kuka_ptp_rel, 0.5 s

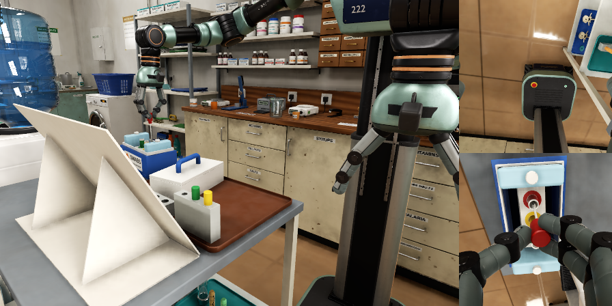R joints -2 66 80 67 -80 2, 421 -611 1056, 7 -1 -100, 98 -19 7, 4, tips 0 -11 145, 12 11 146, -12 10 146. L joints 42 -12 57 -9 -99 96, 618 131 1038, 0 0 -100, 0 -100 0, 126, tips 0 75 145, 12 -74 147, -12 -74 147. Torso joints 915. Base. Camera 1034 164 1201, -77 -57 -28, -60 80 0

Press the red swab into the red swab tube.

R: PTP_REL {A1 3.05, A2 -7.85, A3 -6.03, A4 -7.44, A5 1.37, A6 -4.53}
R: GRIP(0.0)
L: PTP_REL {A1 -0.05, A2 0.01, A3 0.09, A4 0.00, A5 -0.03, A6 -0.02}
